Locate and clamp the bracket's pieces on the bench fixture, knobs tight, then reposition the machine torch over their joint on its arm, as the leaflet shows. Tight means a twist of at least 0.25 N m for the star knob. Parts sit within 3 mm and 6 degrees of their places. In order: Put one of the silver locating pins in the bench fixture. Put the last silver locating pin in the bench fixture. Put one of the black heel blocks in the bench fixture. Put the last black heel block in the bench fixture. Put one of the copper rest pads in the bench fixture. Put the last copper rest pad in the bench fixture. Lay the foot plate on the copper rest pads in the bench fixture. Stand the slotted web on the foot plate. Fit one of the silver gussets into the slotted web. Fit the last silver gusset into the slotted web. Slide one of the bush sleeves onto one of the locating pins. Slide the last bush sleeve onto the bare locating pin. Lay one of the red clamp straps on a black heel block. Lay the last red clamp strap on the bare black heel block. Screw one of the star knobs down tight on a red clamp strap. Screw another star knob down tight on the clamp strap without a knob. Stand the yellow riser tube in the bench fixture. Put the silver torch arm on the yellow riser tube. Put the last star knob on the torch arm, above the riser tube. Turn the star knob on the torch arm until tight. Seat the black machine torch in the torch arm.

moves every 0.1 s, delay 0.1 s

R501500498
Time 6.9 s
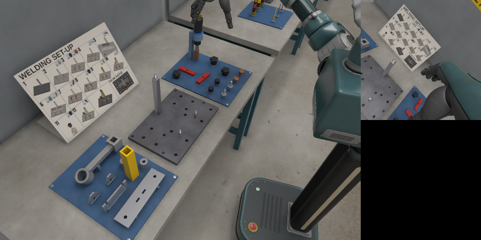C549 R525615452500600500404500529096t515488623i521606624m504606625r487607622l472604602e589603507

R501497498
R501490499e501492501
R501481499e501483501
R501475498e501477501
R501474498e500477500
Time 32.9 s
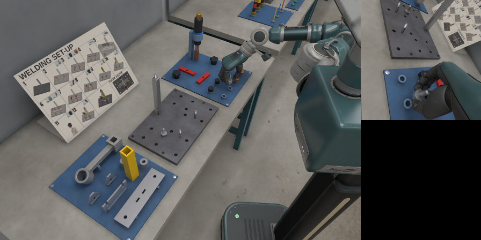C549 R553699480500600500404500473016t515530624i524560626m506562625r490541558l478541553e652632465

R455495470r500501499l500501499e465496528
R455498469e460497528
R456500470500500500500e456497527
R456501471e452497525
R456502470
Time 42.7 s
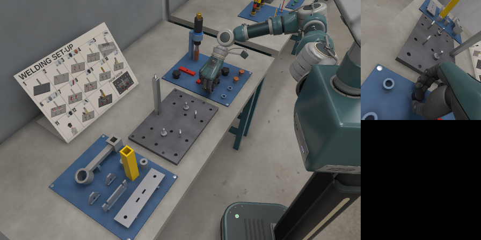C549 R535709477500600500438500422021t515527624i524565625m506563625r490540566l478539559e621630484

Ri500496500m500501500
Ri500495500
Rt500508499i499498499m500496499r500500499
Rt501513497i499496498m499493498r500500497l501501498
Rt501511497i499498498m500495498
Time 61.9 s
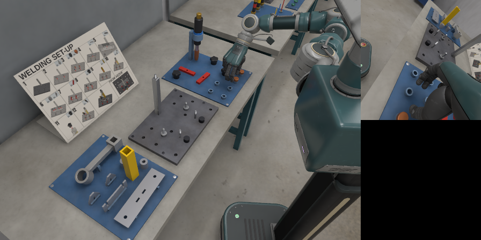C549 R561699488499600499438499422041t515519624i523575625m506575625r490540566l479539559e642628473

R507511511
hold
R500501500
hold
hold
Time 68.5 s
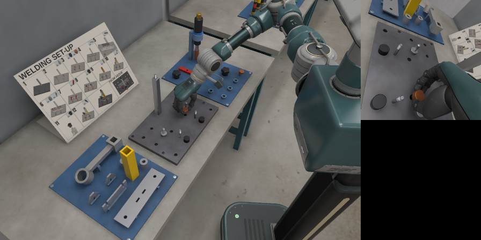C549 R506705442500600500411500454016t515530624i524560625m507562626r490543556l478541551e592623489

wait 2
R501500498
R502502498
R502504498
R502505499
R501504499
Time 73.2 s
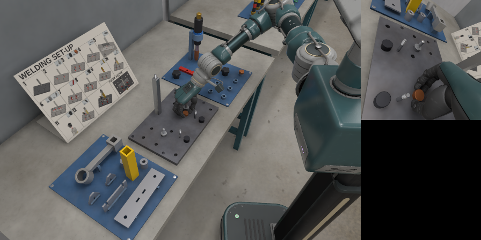C549 R506709441500600500411500454021t516528624i524563625m505565625r490543556l478541551e591624489

Rt499486500i500515500m501513500r500499504l501497504
Ri499514499m501512499r500498507l501498505
Rt499498500m502507499r500499504l500499503
Rt500503500i500501500m501502500r499500503l500500502
Ri500496501m500497501r500500502l500500502
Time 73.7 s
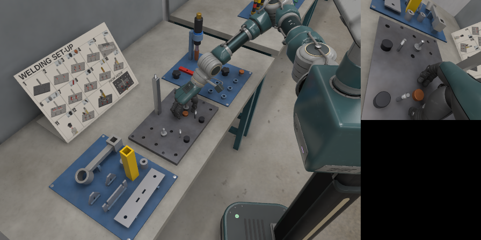C549 R506710442500600500411500454051t515515624i523581624m507580624r490541563l478539556e591624489

Rt500504500i500495501m500495501r500499503
Ri500500501m499500500l501500503
Rt501510499i500497500m500497499r500500501l501500501
R501499499t501516497i500493499m500493498r500500497l501501498
R501493499500501500500l501500497
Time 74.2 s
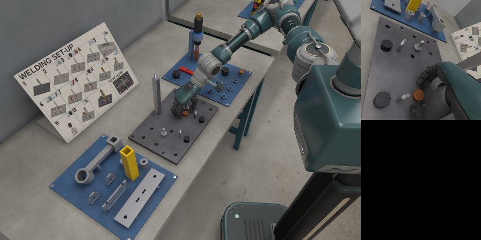C549 R506709441500600500411500454038t516523624i523576626m506577625r490540565l479539559e591624489

R501483500t499492501i500501500m500500501r500500501l500500501
R506473504500503500500t499486502r500500502l500500502
R513468510500506500500l500500502
R523469519500508500500t500495500i500501500r500500501l500500501
R531474528500508500500t500499500
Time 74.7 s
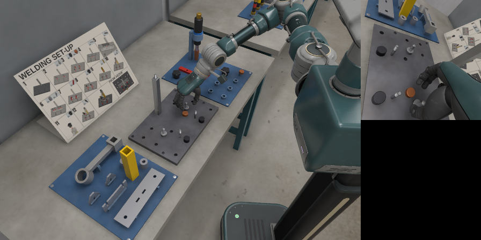C549 R509698445500600500409500459041t515519624i523575625m506575625r490540565l479539559e599622489

R536482534500509500500
R538488537500509500500e557498484
R538493537500509499500e553499481
R538497536500509499500e547499478
R538500536500509500500
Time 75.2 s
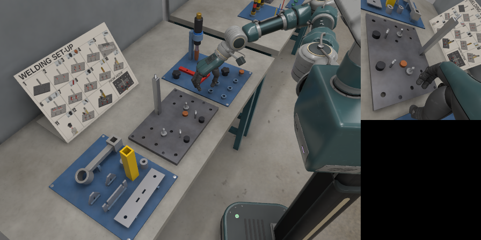C549 R529691463500600500403500474042t515518624i523575625m506575625r490540566l479539559e627620482

R539501537500509500500
R539502537500509500500
R539504536500508499500e531503477
R539505537500507499500e527508478
R538506537500506500500
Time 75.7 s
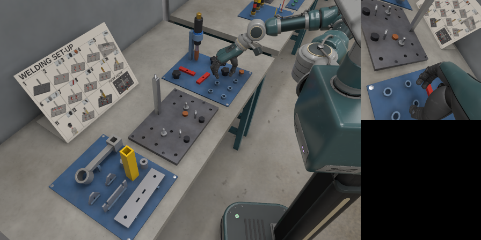C549 R549692483500600500401500490042t515518624i523575625m506575625r490540566l479539559e647619470

R537507538
R535508538
R532512536501500499500
R529517532
R523519523
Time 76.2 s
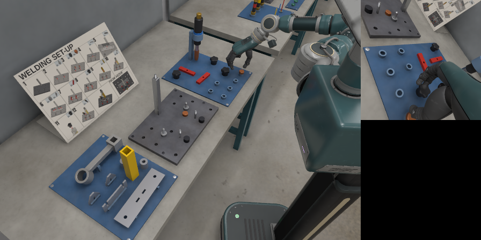C549 R568697502500600500400500494042t515518624i523575625m506575625r490540566l479539559e656625462

R514517514
R506510506
hold
R499500499
hold
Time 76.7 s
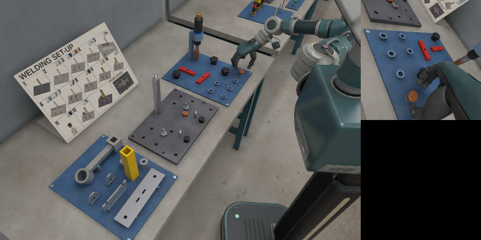C549 R574703508500600500400500494042t515518624i523575625m506575625r490540566l479539559e656630461

hold
hold
R498499499
R497499499
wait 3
R499506499
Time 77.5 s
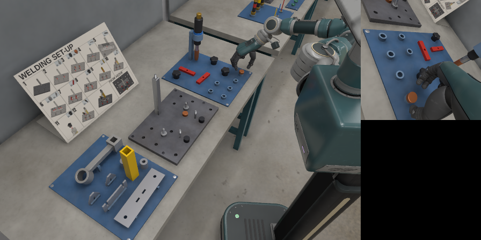C549 R573703508500600500400500494042t515518624i523575625m506575625r490540566l479539559e655630461

R499511499t500506500i500498500m500497500
R499514499t500502500m500498500
R499512498t500505499i500497499m500497499
R499507498t500499500i500499500m500501500
Rm500501500
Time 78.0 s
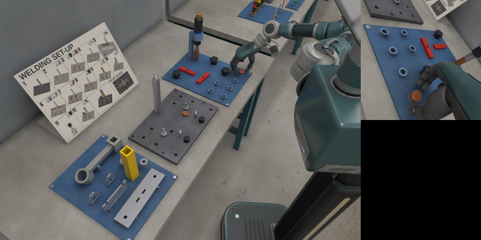C549 R573708508500600500400500494036t515522624i523573625m506573625r490540566l479539559e655632462

R499500499
R499500499
Rt500502500i500498500m500498500
Rt500504500i500496500m500495500
Rt500504500i500496500
Rt500504500i500496500m500495500
Rt500503500i500496500m500495500
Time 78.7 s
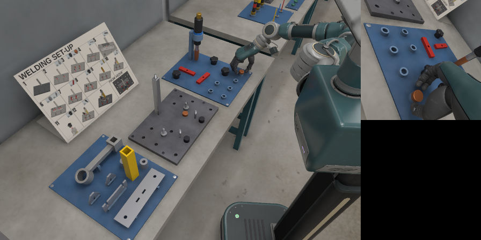C549 R573709508500600500400500494030t515524624i523569625m506569625r490540566l479539559e654632462

Rt500503500i500496500m500495500
Rt500503500i500495500m500495500
Rt500504500i500495500m500495500
Rt500499500i500495500m500495500
Ri500495500m500499500
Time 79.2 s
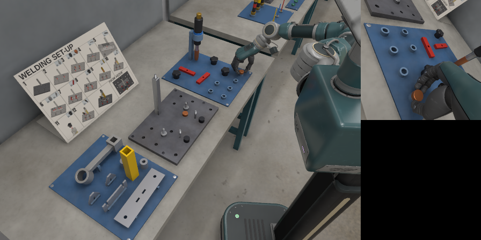C549 R573709508500600500400500494020t515528624i523563625m506562625r490540566l479539559e654632462

Rt500505499i500498499m500498499
Rt501515496i499497498m500496497r500500498l500500498
Rt502522493i499494497m499492496r500500497
Ri499492497m499491496l501500497
Rt502519494i499491497r500500497
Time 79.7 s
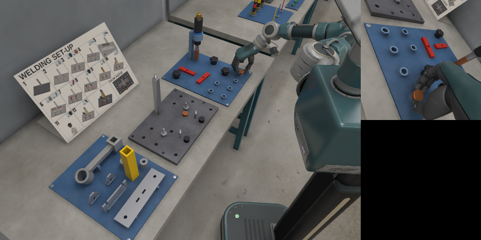C549 R573709508500600500400500494017t515530624i523562625m506561625r490540564l479539558e654632462

Rr500500497l501501498
Rt501518495l501501498
Rr500500497l500500498
Rl500500498
R499498499
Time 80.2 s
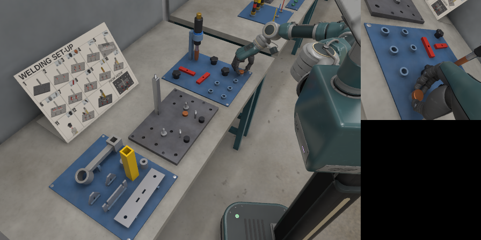C549 R573709508500600500400500494016t515530624i524561625m506561625r491540560l479540554e654632462

R499492500r500501498l500501498
R499485500
R498481499500501500500
R497479497500502500500r499501498l500501499
R489480492500505500500
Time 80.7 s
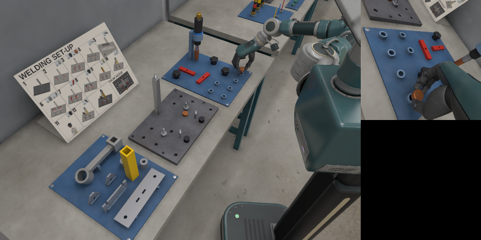C549 R573704508500600500400500494016t515530624i524561625m506561625r491541558l479541552e655630461

R477481486500509500500e499487503
R464483479500512500500r500502499e492480510
R457485473500514500500e485470516
R456489469500515500500e480471519
R458493468500516500500e479488518
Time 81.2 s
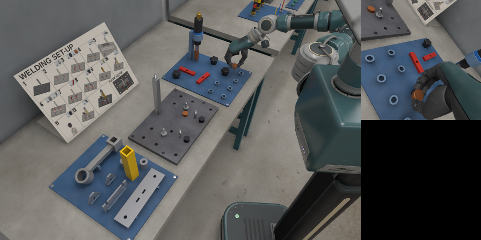C549 R560694500500600500401500511016t515530624i524561625m506561625r490543556l478542551e653619465

R458495467500516500500e480505518
R457495466500515501500e476517520
R457496465500516501500
R458498463500517500500
R459499460500517500500
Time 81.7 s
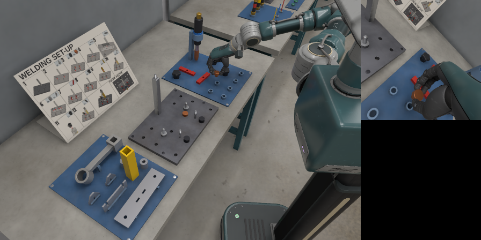C549 R538692483500600500407500537016t515530624i524561625m506561625r490543556l478542551e641621475

R461500457500516500500
R462500456500516501500
R463500456500516501500
R464501455500516500500
R466503455500516499500
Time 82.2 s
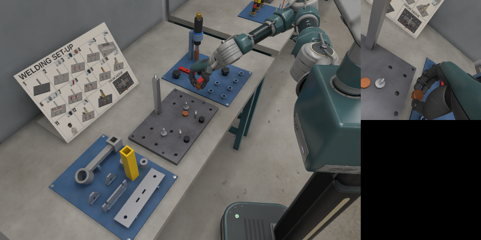C549 R518692462499600500422500562016t515530624i524561625m506561625r490543556l478542551e607624488

R468504453500516500500e405490492
R469504452500516500500e409490480
R471505451500516500500
R473508451500516500500
R477510452500515500500e432503459
